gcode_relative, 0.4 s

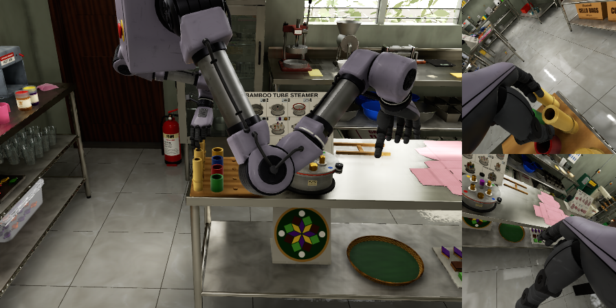R 481 -310 413, 0 0 -100, 82 57 0, 96, tips 15 -12 123, 26 105 124, 5 106 125, -16 106 122, -40 102 103. L 187 383 173, 0 0 -100, 50 86 0, 50, tips 15 -14 124, 23 -79 126, 5 -79 126, -11 -40 67, -27 -38 60. Base. Camera -158 -1032 806, 29 86 -43, 95 -32 0

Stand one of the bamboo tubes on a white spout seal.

T2 G91 G1 X-1.9 Y0.9 Z-31.0 A0.0 B0.0 C0.0 S49.9
